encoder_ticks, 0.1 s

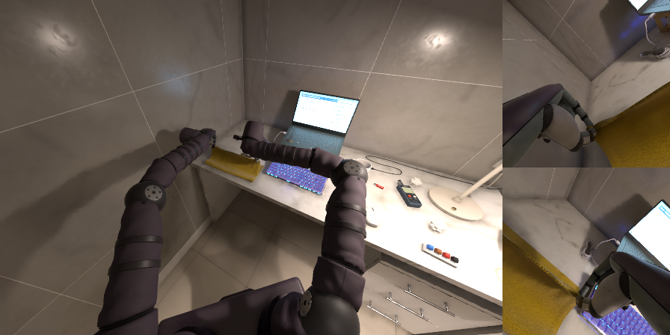R joints 36 56 68 96 -107 83 91, 719 -235 98, -1 0 -100, 80 -60 -1, 0, tips 15 34 140, 15 48 140, 7 38 66, -9 36 57, -23 36 52. L joints -5 69 28 46 -54 20 2, 910 -19 98, 38 -11 -92, -76 53 -38, 0, tips 14 -33 140, 15 -49 141, 7 -37 66, -9 -36 58, -23 -35 52. Torso joints 366. Camera 55 -22 667, 72 -19 -67, -26 -97 0
2461,2691,2827,3137,833,2993,3082,0,15,34,140,15,48,140,7,38,66,-9,36,57,-23,36,52,1988,2832,2364,2575,1428,2274,2066,0,14,-33,140,15,-49,141,7,-37,66,-9,-36,58,-23,-35,52,366

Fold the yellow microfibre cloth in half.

2466,2735,2786,3089,786,2942,3065,0,16,49,136,17,37,136,7,38,66,-9,36,58,-23,35,52,1895,2903,2101,2540,1462,2071,2240,0,16,-48,136,17,-36,135,7,-37,66,-9,-36,58,-23,-35,52,366
